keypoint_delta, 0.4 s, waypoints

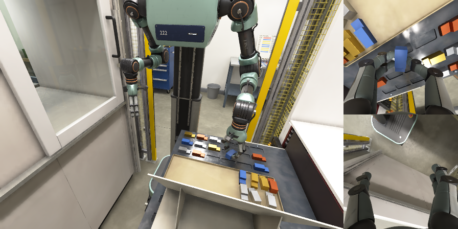R -204 427 793, 0 100 0, 22 0 -98, 126, tips 0 -75 146, 12 74 147, -12 74 147. L 296 538 563, 0 100 0, -64 0 77, 20, tips 0 19 145, 12 -18 147, -12 -18 146. Base. Camera 620, 1 51 86, 100 -2 0

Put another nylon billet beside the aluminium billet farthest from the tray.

R500500500502500500499500499t500500500i500500500m500500500 L527501598524499494474499505t500484493i500516495m500514495 B500500500
